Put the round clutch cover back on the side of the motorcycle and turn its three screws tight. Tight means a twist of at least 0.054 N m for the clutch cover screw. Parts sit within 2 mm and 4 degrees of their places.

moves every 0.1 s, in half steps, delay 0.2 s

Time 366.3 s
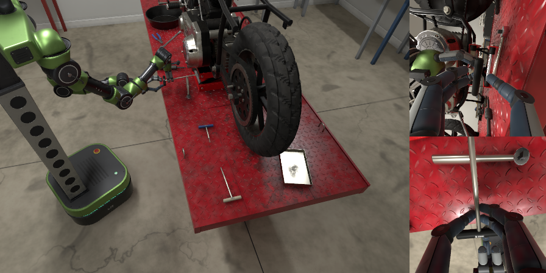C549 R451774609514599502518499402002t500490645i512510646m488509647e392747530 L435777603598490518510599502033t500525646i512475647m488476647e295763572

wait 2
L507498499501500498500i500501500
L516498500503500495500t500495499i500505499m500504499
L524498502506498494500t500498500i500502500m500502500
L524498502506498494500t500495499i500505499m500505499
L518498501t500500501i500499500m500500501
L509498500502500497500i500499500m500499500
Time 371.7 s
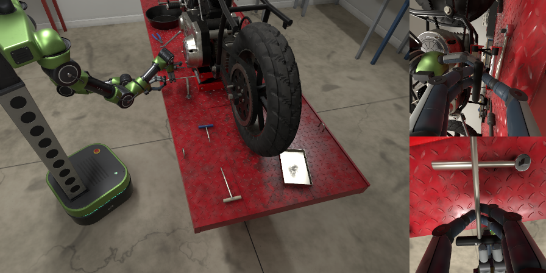C549 R455776610514599502518499402000t500492645i512508646m488506646e394745530 L440777603597485518514599505014t500516646i512484647m488485646e299762572

hold
R498498499 L502496501
hold
hold
hold
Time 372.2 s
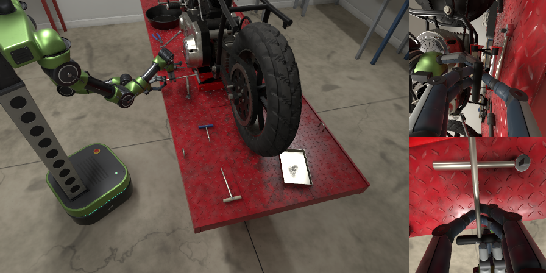C549 R455775610514599502518499402000t500492645i512507646m488506646e394745531 L440777603597485518514599505015t500516645i512484646m488485646e299762573

hold
hold
Lt500496499i500503499m500503499
Lt500488495i500509497m500509497
Lt500481491i500515494m500515494
Lt500480490i500516493m500516493
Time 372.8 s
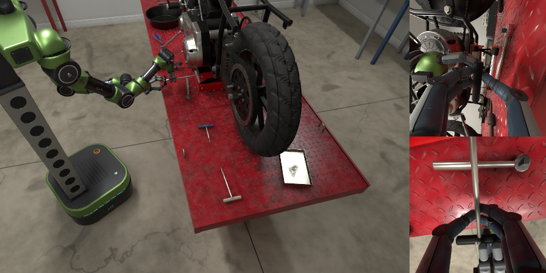C549 R455775610514599502518499402000t500491645i512507646m488506646e394745531 L440776603597485518514599505014t500516645i512484646m488485646e300762573

Lt500482492
Li500515494
Lt500482492
hold
hold
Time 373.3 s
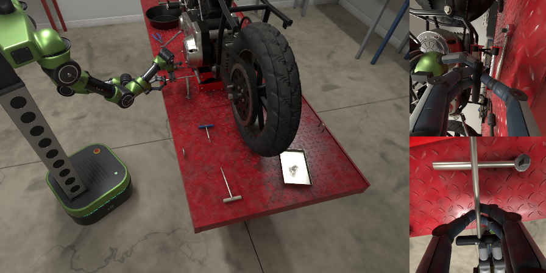C549 R455775610514599502518499402000t500491645i512507646m488506646e394745531 L440776603597485518514599505010t500513644i512486646m488486646e300762573

R495496497504498497500i500499499 L480498495488500498500
R490496497507496492500 L463498493472502496500
R489496496510494490500 L446500490460504494500
R486496497511494488500 L441500490455506491500
R487496495510492490500 L440498489453506490500
R487496495510492490500 L440498492453506490500
R487498495509492489500 L440498489454506492500
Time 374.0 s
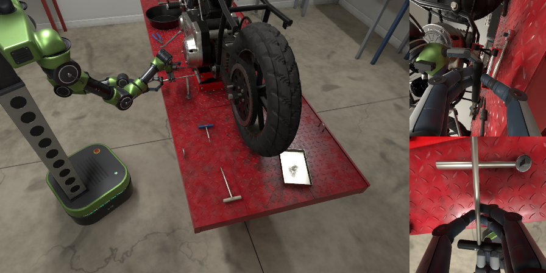C549 R453775609518598506520503402000t500492645i512508646m488506646e391748528 L434776602597486519517598489010t500513644i512486646m488486646e294763572

R487498495510492487500 L440498489454506492500
R486498497511494488500 L439496491454506492500
R485500498511494488500i500498499 L439496494452506491500
R480502503513494489500 L444496498453504490500t500483492m500515494
R475504504513494489500 L447498500453502490500
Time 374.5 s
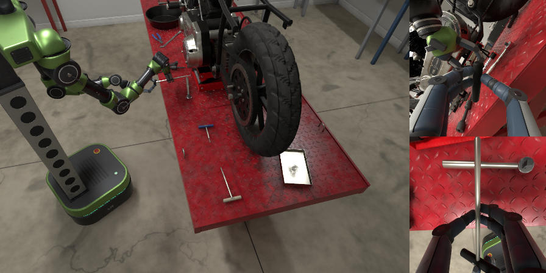C549 R451775609524596514526507404000t500492645i512508646m488505646e387751524 L423776601597487520521589459010t500513644i512486646m488486646e283765569

R472506509514494487500t500501499i500499500 L451500505453502490500
R471506511514494487500 L453502506453502490500
R470506513514494487500t500501500 L456500510454500488500
R469504515514496487500 L455502511454500488500
R469504515514496487500 L455502514454500488500
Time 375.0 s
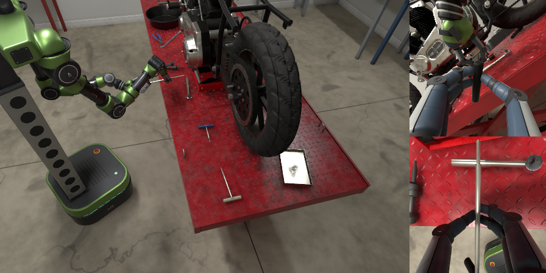C549 R447776610531592523530513406000t500492644i512507645m488505646e382755519 L413776601597487522525570433010t500513644i512486646m488486646e276765567

R469504515514496487500 L454502513454500488500
R469504515514496487500 L454502513454502488500
R470504513514496487500 L459502512456500489500
R477504508510496490500 L469502510466500490500
hold
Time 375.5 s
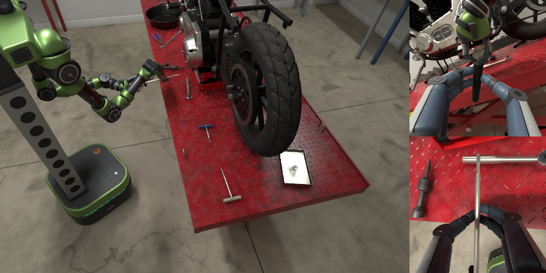C549 R442777614537587532534519408000t500493644i512507646m488505646e376758515 L405777603596487526529545415010t500513644i512486646m488486646e271765564

hold
hold
hold
hold
R498494499 L498496499
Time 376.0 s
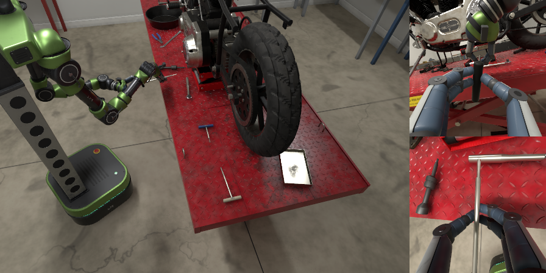C549 R439777615541584537537522410000t500493644i512507646m488505646e373760513 L401778605595487528531530410010t500513644i512486646m488486646e269764562

R498486499e502488501 L498486499e500488500
R498472499e502474501 L498472499e500474500
R498456499e502458501 L498456499e500458500
R498442499e502448501 L499442497e500448500
R499430497e503442504 L499432497e500444500
R499432497e503440504 L499432497e500442500
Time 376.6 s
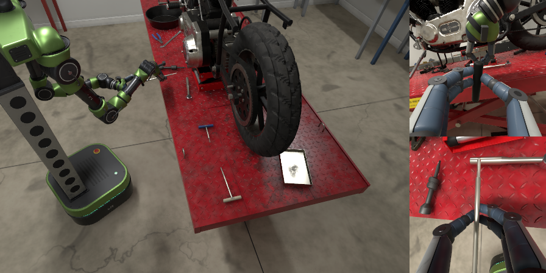C549 R439774615541584537537522410000t500493644i512507646m488505646e373757513 L401774605595487528531530410010t500513644i512486646m488486646e269762562

R501434498e503440502 L498434499e500442500
R500438500e502440501 L498438499e500442500
R500438500e502440501 L498438499e502442501
R498438499e502440501 L498438499e502442501
R498442499e500440500 L498440499e502442501
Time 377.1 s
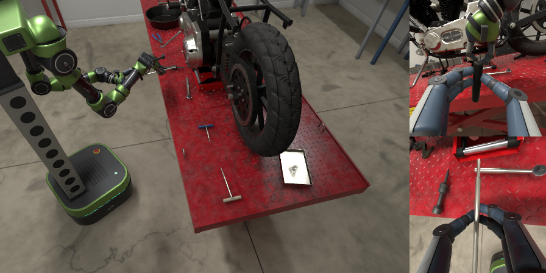C549 R439762615541584537537522410000t500493644i512507646m488505646e373746513 L401762605595487528531530410010t500513644i512486646m488486646e269751562

R498438499e500440500 L498438499e502440501
R498440499e500440500 L498440499e502440501
R498438499e502440501 L498438499e502440501
R498438499e500440500 L498440499e502440501
R499440497e500440500 L498440499e502440501
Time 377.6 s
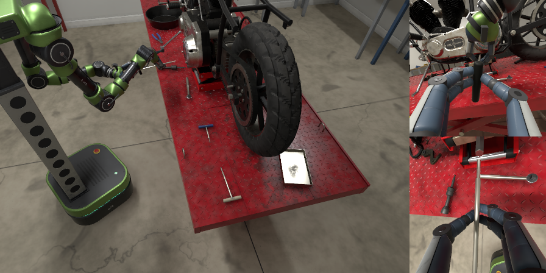C549 R439751615541584537537522410000t500493644i512507645m488505646e373735513 L401751605595487528531530410010t500513644i512486646m488486646e269740562

R499440497e500440500 L499440497e502440501
R499444497e500440500 L499444497e502440501
R498454499e499444497 L499454497t500484493e503444502
R498470499e499460497 L498470499e503460502
hold
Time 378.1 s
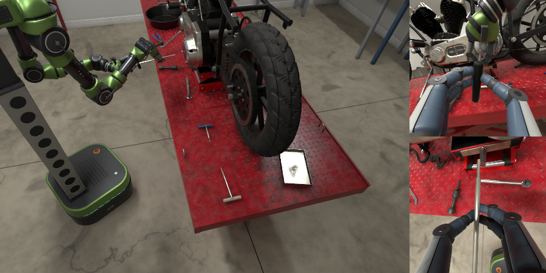C549 R439740615541584537537522410000t500493644i512507645m488505646e373723513 L401740605595487528531530410010t500513644i512486646m488486646e269728562

hold
hold
hold
R508496502 L508494502493500501500
R519496506 L519492506484502500500
R530496508 L529492509477502501500
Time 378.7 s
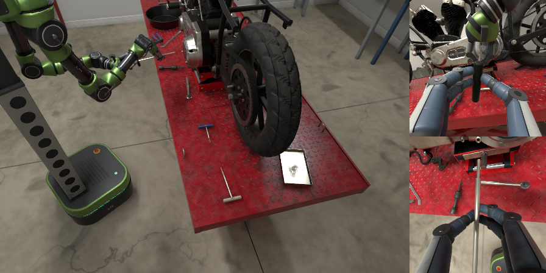C549 R439736615541584537537522410000t500493644i512507645m488505646e373718513 L401736605595487528531530410010t500513644i512486646m488486646e269723562

R534498510 L534492510475502500500
R534500510 L534492510473502499500
R532500509 L532490509475502500500
R522498506 L523490508480500498500
R512498502 L511492504488500500500
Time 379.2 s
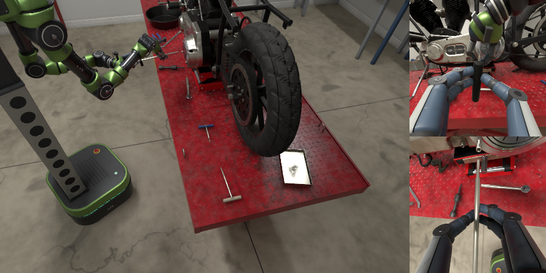C549 R445736617540584537537522410000t500493645i512507645m488505646e377717516 L407735607595491528529517406010t500513644i512486646m488486646e274724566

L503496502
hold
hold
hold
hold
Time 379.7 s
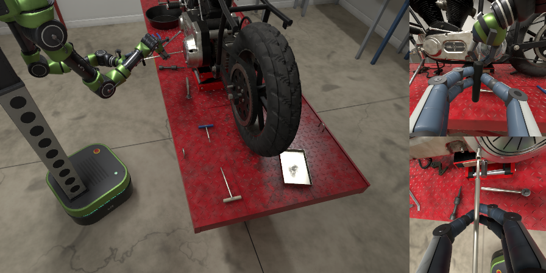C549 R447736618541584537537522410000t500493645i512507645m488505646e378716517 L409735607596493529529510405010t500513644i512486646m488486646e276724566

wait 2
L501498498
L503496499
L504496500
L504494500
L504494500499498502500
L504494500
L503496499
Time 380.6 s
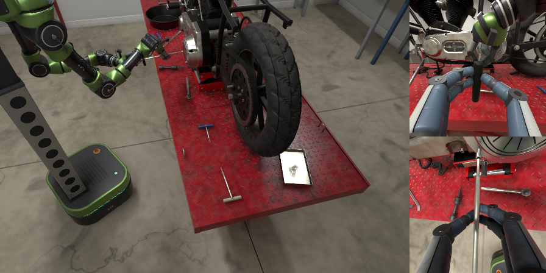C549 R447736618541584537537522410000t500493645i512507646m488505646e378716517 L410734608596493529529510405010t500513644i512486646m488486646e277724567

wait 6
L501498498
hold
L501496498
L501496498
L503496499
L504496497501500503500
hold
L503496499
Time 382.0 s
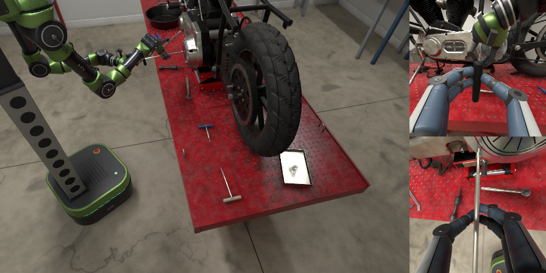C549 R447736618541584537537522410000t500493645i512507646m488505646e378716517 L411734608595494529530510405010t500513644i512486646m488486646e277724567

L503496499500500500500
hold
hold
hold
Rt500501500
hold
Lt500485494m500516493
Rm500499500
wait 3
